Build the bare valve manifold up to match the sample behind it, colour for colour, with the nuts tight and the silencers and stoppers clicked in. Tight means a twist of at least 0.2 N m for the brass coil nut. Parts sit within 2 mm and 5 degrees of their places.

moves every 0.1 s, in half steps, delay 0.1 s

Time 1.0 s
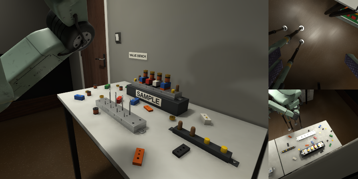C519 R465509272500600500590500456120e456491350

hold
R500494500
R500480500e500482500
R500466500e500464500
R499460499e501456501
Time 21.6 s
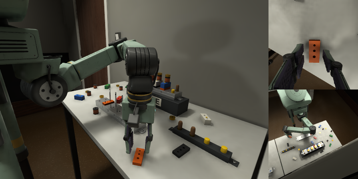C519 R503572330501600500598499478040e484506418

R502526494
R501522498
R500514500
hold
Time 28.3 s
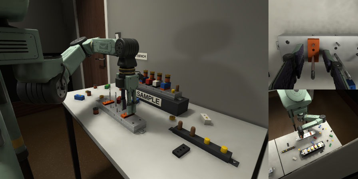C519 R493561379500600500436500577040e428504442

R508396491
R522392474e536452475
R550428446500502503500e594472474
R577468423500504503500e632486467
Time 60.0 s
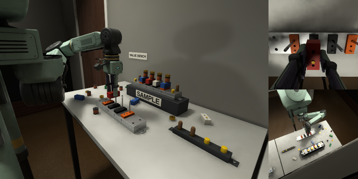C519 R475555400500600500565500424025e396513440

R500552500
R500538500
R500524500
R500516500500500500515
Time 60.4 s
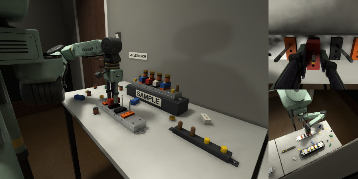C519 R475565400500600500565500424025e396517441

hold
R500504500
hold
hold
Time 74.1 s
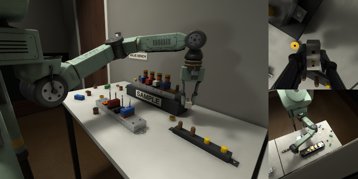C519 R553555383502600501594499467025e470502427

R372462513499530504500
R372464513500528503500
R372468513500528503500
R372474513499530504500
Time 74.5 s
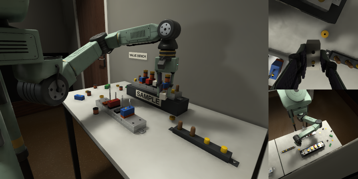C519 R526547385502600501586499448025e449499436

R371478515497530503500
R371484515499530502500e393522528
R372492516500528503500
R393504513499524504500
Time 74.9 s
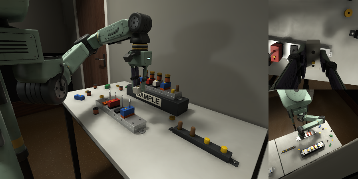C519 R499543387502600501572499431025e426504442

R421512510499518504500e427520507
R455520507500510503500e441494495
R480524502e465492495
R497520500499502502500e490502499
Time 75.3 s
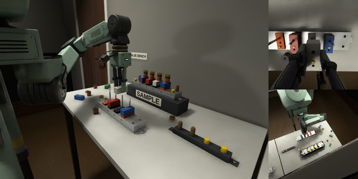C519 R484546389501600501565500424025e414506442

R500514503
hold
hold
hold
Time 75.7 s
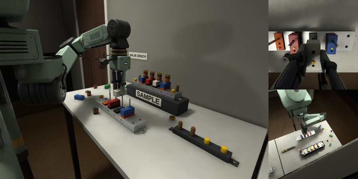C519 R484548389500600500564500423025e414507442

hold
R501510498
R501518498500498500500
R500514500
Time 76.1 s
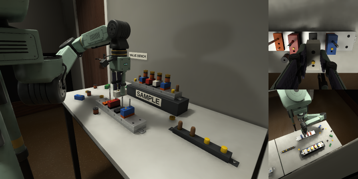C519 R484550389500600500565500424025e414507442

hold
hold
hold
R500514500
R499528502
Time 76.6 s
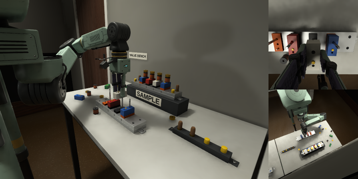C519 R484551389500600500565500424025e414508443

R497522500
hold
hold
R500524500
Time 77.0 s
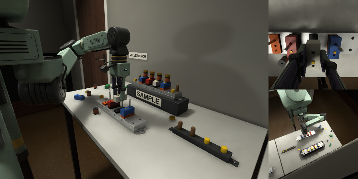C519 R484555389500600500565500424025e413510443

R500548500
R500550500
R498536499
R498524499
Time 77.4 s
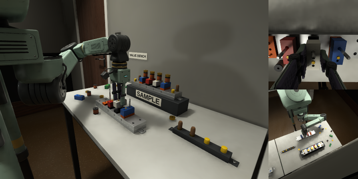C519 R484563389500600500565500424025e413514444

R499518502500500500515
hold
hold
hold
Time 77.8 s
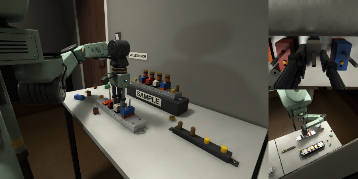C519 R484566390500600500565500424033e413515445

hold
hold
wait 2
R501480498
R503456500
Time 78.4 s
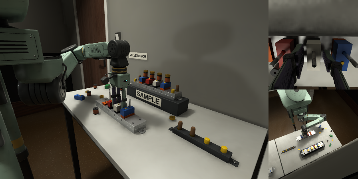C519 R484566390500600500565500424040e413515444

R503430500e501462490
R502418501
R499426502
R500450500
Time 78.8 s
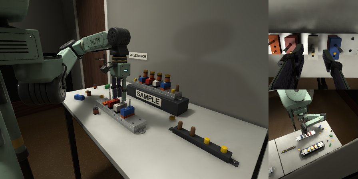C519 R484551390501600500565500424040e413507442

R500476500
R500492500
hold
hold
B495501500
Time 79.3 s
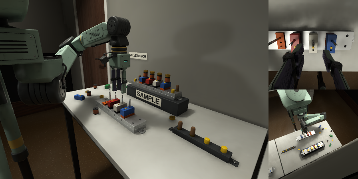C519 R484546390500600500565500424040e414506442

B484506500
B469512500
B459516499
B458517499
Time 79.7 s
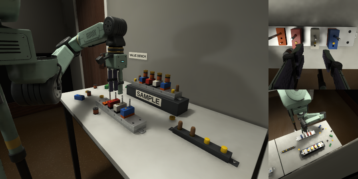C519 R476546387500600500565500424040e403506438

B467513499
B484506500
hold
hold
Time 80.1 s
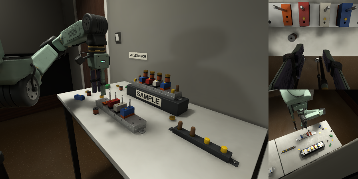C519 R464546382501600500565500424040e394506435

hold
hold
hold
hold
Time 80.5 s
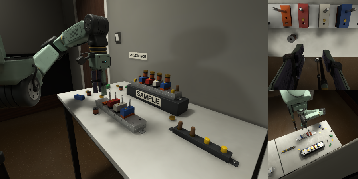C519 R465546383500600500565500424040e395506435

R485502518500482500500
R470506540500462500500
R450510563500438500500
R438514581500422500500
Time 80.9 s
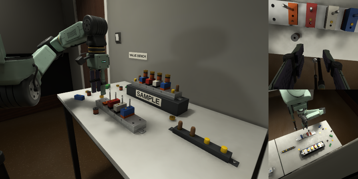C519 R460547388500600500578500437040e382507433

R424516598500406500500e359510451
R415518609500396500500e357506434
R411522613502390501500e371506427
R414526613502390501500e395504426
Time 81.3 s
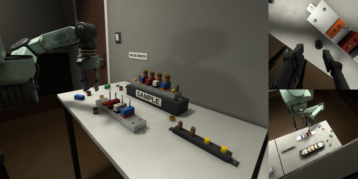C519 R444551409501600500600499503040e353510420

R415530612502392501500e414500429
R413534608502394501500
R418540599502400501500
R431544586502414501500
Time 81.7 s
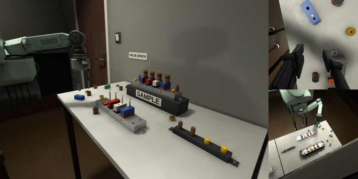C519 R425558431500600499568500573040e338511406

R456542560502442501500
R472538537502464501500
R489528517502484501500
R498518506
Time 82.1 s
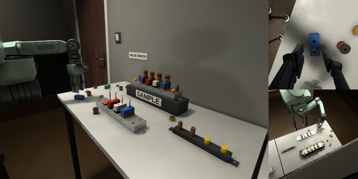C519 R416566442500600499535501594040e335513404

hold
hold
R500500500
hold
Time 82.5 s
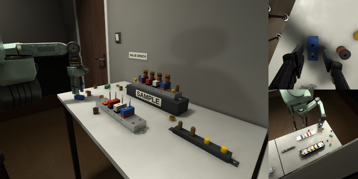C519 R416568443499600499535501594040e335513404

R500504500
R500526500
R498550499
R500546497
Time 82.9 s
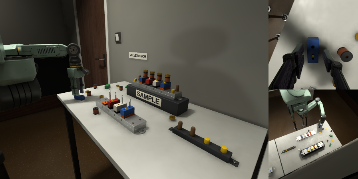C519 R416573443499600499535501594040e335516404

R500528497
hold
R500502500
R500500500501500498473
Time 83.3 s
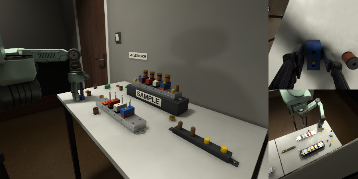C519 R416576442499600499535501594040e334517404

hold
hold
hold
hold
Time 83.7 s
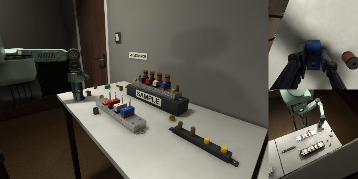C519 R416576442500600500535500594026e334518404

hold
hold
hold
hold
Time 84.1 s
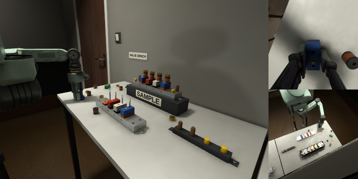C519 R416576442500600500535500594025e334518404

hold
R505480497500506500500
R515458492500516500500
R533442478502540501500
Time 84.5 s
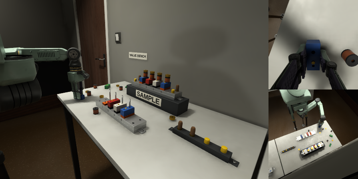C519 R417572441500600500540500592025e335516404

R554436467500564503500
R573434456499584502500
R582434448498596499500
R587438442498604499500
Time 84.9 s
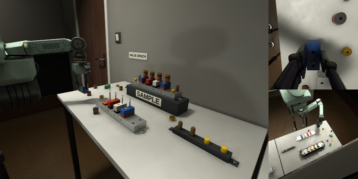C519 R431558433500600501583500555025e344512414

R587444439500604500500
R590448442499606502500e588466550
R590452445497606500500e592456540
R590458445498606499500e598476542
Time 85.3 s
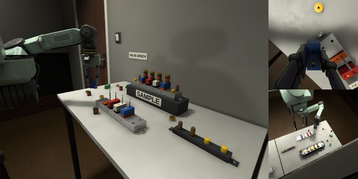C519 R450547421499600500598501482025e362506425

R586470444498602499500e602500546
R570490454498584499500e589512537
R552504465500564500500
R528518482501536498500
